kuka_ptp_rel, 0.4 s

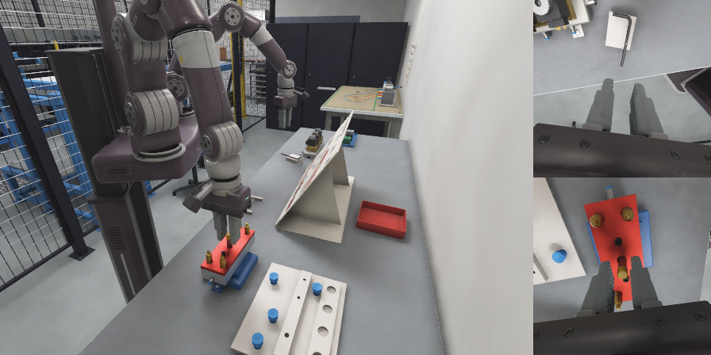R joints 52 4 45 112 0 19 -112, 231 -408 956, 0 0 -100, -86 51 0, 23. L joints 6 28 19 89 0 43 123, 486 232 1011, 0 0 -100, -78 -63 0, 24. Torso joints 764. Base. Camera 247 -892 1353, 13 88 -47, 99 -14 0

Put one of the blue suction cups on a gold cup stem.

R: PTP_REL {A1 -0.71, A2 -3.47, A3 -4.19, A4 0.73, A5 -0.13, A6 6.94, A7 0.81}
R: GRIP(27.2)
L: PTP_REL {A1 -0.07, A2 0.14, A3 -0.05, A4 -0.16, A5 -0.04, A6 0.10, A7 0.10}
